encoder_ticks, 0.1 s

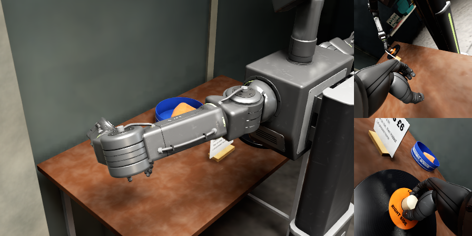R joints 21 89 -73 119 16 -15 54, 338 -340 33, 0 0 -100, 89 45 0, 36, tips 13 13 105, 17 62 105, 4 62 105, -10 62 102, -23 64 92. L joints 92 82 -117 110 122 -63 -95, 347 316 139, 0 0 -100, 28 96 0, 44, tips 13 -11 105, 17 -67 105, 3 -68 105, -11 -68 102, -24 -70 92. Torso joints 788. Base. Camera -434 938 952, 60 -60 -52, -70 -71 1
2289,3056,1217,3403,2227,1873,2657,36,13,13,105,17,62,105,4,62,105,-10,62,102,-23,64,92,3093,2980,718,3295,3438,1327,972,44,13,-11,105,17,-67,105,3,-68,105,-11,-68,102,-24,-70,92,788,0,0,2048

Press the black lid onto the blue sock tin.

2289,3056,1217,3403,2227,1873,2657,27,13,17,105,17,56,105,4,57,105,-10,57,102,-23,59,92,3093,2980,718,3295,3438,1327,972,45,13,-11,105,18,-68,105,3,-68,105,-10,-67,102,-24,-70,92,788,0,0,2048
